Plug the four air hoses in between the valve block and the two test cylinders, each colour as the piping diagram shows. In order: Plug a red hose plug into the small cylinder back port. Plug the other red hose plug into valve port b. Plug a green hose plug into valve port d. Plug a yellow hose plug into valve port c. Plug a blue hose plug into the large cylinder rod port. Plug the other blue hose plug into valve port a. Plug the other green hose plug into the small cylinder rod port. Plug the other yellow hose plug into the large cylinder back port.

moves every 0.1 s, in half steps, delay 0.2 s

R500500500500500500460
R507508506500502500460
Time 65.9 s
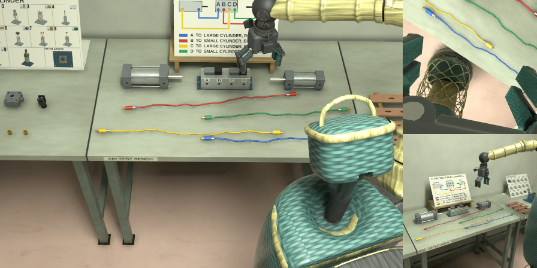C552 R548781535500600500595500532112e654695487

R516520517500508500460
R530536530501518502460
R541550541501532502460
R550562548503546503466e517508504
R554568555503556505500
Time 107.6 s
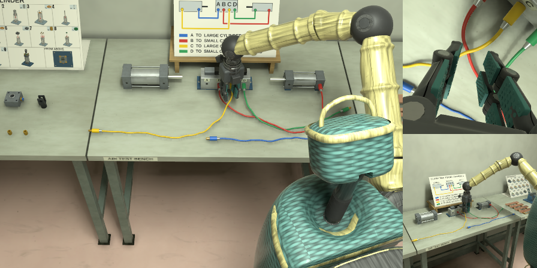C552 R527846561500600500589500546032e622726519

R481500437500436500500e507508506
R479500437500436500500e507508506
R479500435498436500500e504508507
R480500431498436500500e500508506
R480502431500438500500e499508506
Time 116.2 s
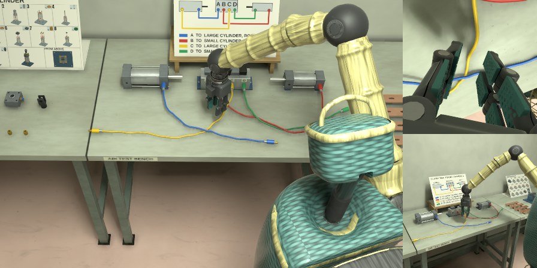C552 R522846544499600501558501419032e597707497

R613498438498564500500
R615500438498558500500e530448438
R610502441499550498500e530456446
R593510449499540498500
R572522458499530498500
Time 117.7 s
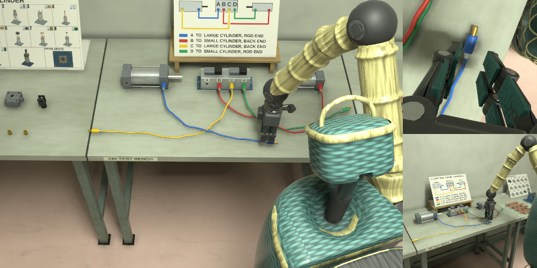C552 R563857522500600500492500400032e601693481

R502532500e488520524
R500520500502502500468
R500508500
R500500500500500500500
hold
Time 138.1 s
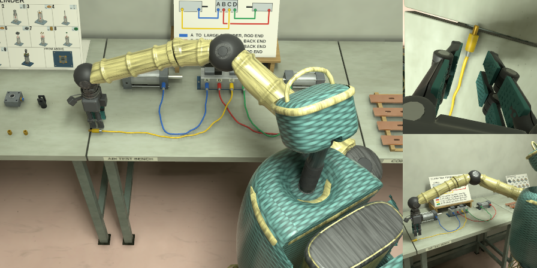C552 R405855533500600500502500600032e519762526

R500530500
R500520500500500500468
hold
R501502498
hold
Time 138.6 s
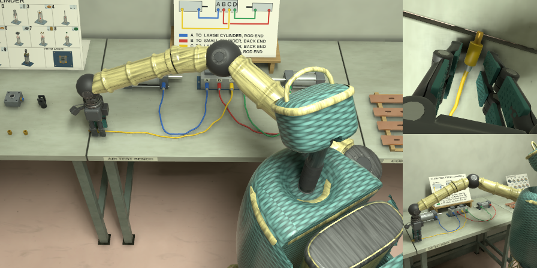C552 R405865533500600500501500600020e518767527

R502496501
R502480501
R502458501500504500500
R504436506500522500500
R509424513500544500500
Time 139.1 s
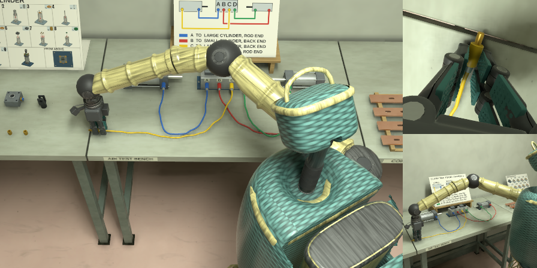C552 R405862533500600500502500600015e519764526

R519432528500558500500e523452503
R528454541500562500500
R535478551498564499500
R537494555498564499500
R535498554500564500500e526482515
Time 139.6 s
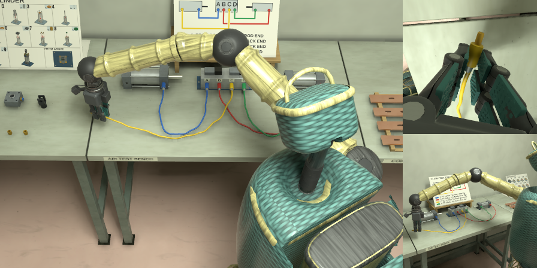C552 R410846540500600500546500589015e525752527

R537498555500564500500e524484514
R539500556500564500500e523482512
R538500558500564500500e521484511
R540502563501564498500e520490513
R541508566501562498500
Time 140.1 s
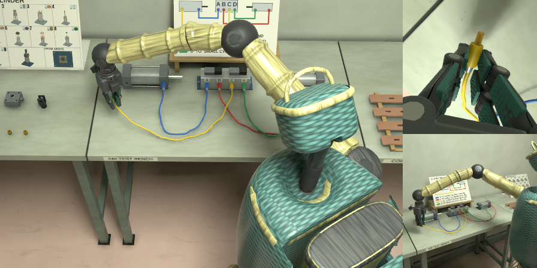C552 R420846555500600500589501546014e531747531

R532528561500550500500
R521544556500538500500
R510546539502520501500
R503534524
R500516509
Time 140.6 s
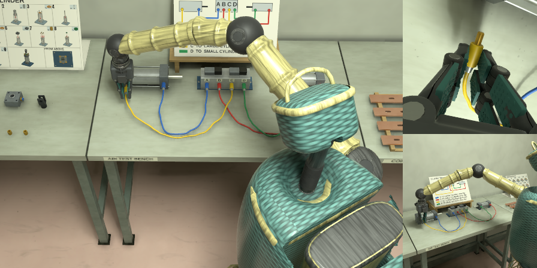C552 R428853572500600499600500501014e534751535

hold
hold
R501500498
R500500500
R491498509
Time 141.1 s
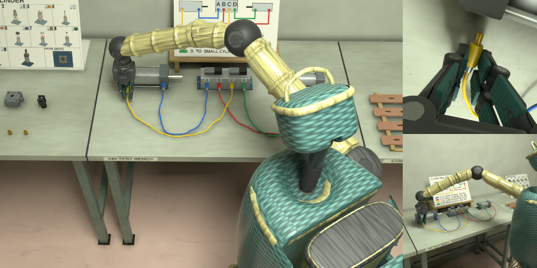C552 R428857574500600500600500501014e533752535

R484498514
R486500513
R494502512
R500500513500502500500
R501498512
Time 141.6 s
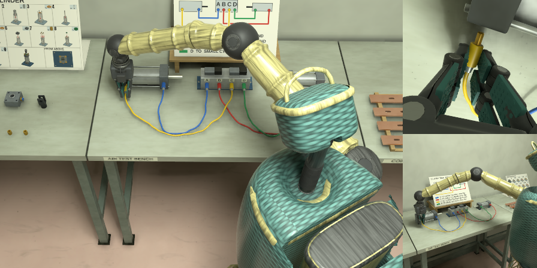C552 R426857576500600500600500501014e531756535

R500498513500500500500
R501498516
R501498521
R502498523
R501498521
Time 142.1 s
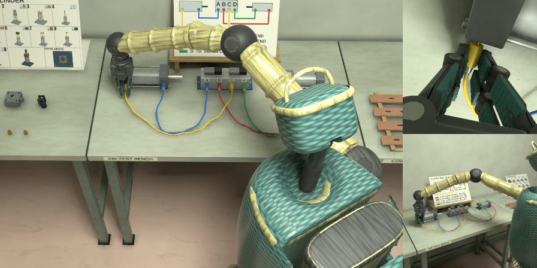C552 R426857579500600499600500501014e530759536

R501498521
R502498510e504500506
R502498496
R502498492
hold
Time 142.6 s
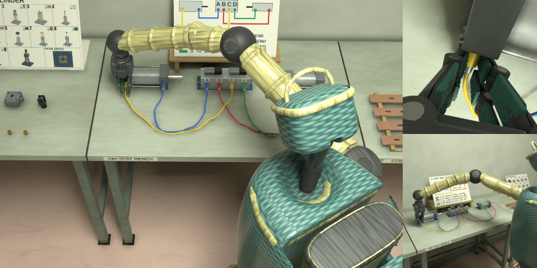C552 R426857581500600500600500501014e531759537

hold
R502498496499502497513
R503498499499502497518
hold
hold
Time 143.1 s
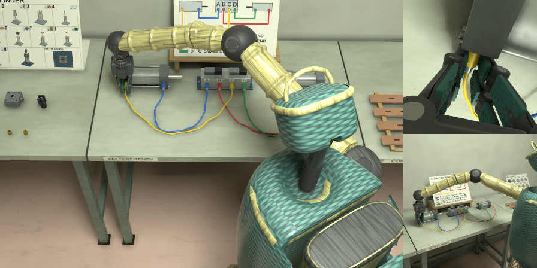C552 R426857581500600500600500501023e531760536

hold
R498496499
R500482496
R501462489
R500442478
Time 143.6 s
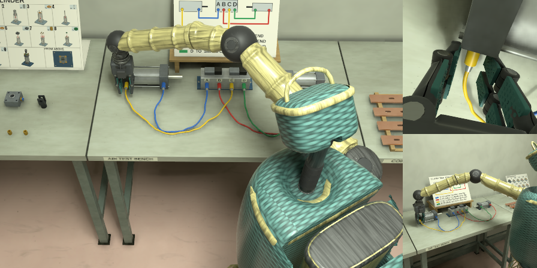C552 R426856581500600500600500500033e531759536

R500426464
R500416446
R500414435e523428473
R500428433e519438476
R500446442e514452478
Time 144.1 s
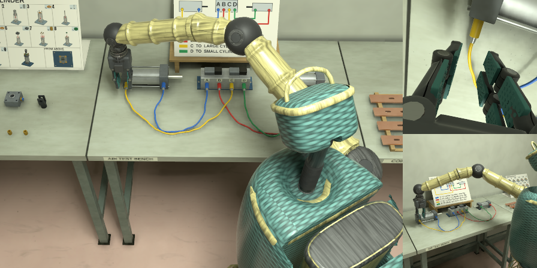C552 R426838571500600500600500500033e534742530

R499464454
R500476469
R499490484
R500496496
hold
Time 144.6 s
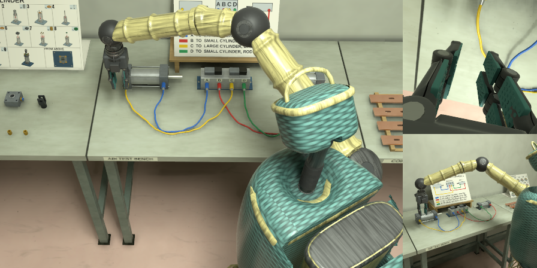C552 R426827559500600500600500500033e536734526

hold
hold
hold
hold
hold
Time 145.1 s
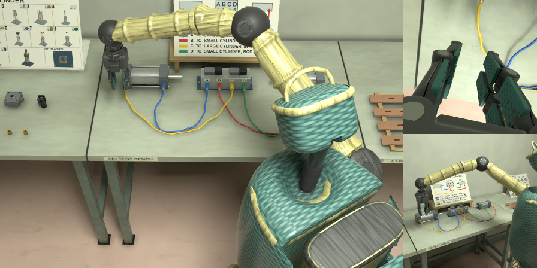C552 R426826559500600500600500500033e536734526

hold
hold
hold
hold
hold
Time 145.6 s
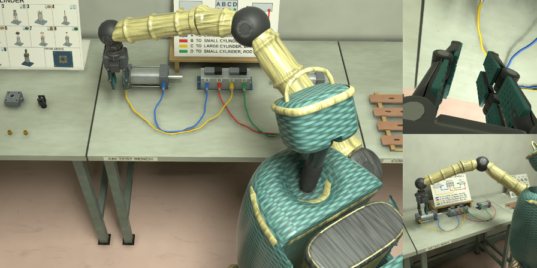C552 R426827559501600500600499500033e536734526

done
